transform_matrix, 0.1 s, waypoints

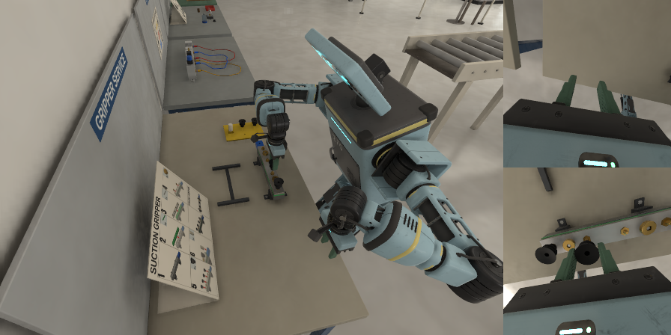R 398 -33 141, 0 0 -100, 0 -100 0, 40. L 349 395 189, 0 0 -100, 4 -100 0, 40. Base. Camera 654 698 877, -15 -69 -70, -98 21 1
right matrix: 1.000 0.000 0.002 0.398 0.000 -1.000 -0.002 -0.033 0.002 0.002 -1.000 0.141; gripper: 0.040
left matrix: 0.999 0.035 0.000 0.349 0.035 -0.999 -0.002 0.395 0.000 0.002 -1.000 0.189; gripper: 0.040
base: 0.000 0.000 0.000

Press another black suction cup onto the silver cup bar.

right matrix: 1.000 0.009 -0.004 0.398 0.009 -1.000 -0.001 -0.033 -0.004 0.001 -1.000 0.135; gripper: 0.030
left matrix: 1.000 0.031 0.000 0.349 0.031 -1.000 -0.002 0.394 0.000 0.002 -1.000 0.190
